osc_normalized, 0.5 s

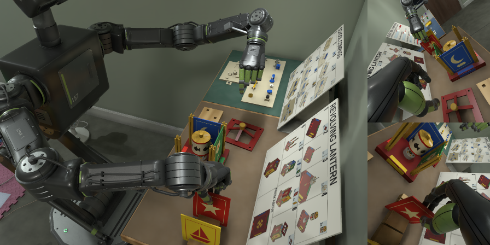R 626 -202 906, 23 0 -97, 0 100 0, 15, tips 15 32 124, 24 62 125, 6 61 125, -10 40 66, -22 39 60. L 602 190 980, 1 -21 -98, -7 98 -21, 22, tips 15 -21 124, 15 -73 125, 7 -43 74, -10 -40 66, -22 -39 59. Base. Camera 747 -643 1540, -30 70 -65, 92 38 -2

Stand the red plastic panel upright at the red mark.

[-0.001, -0.002, -0.006, 0.000, 0.000, 0.000, 0.93, 0.002, 0.028, 0.002, 0.000, -0.037, 0.000, 0.000, -0.032, 0.000, 0.000, 0.000, 0.000, 0.000, 0.000, 0.000, 0.000, 0.000, 0.000, 0.000, 0.000, 0.000, 0.54, 0.000, 0.000, 0.000, 0.000, 0.000, 0.000, 0.000, 0.000, 0.000, 0.000, 0.000, 0.000, 0.000, 0.000, 0.000, 0.000, 0.000, 0.000]
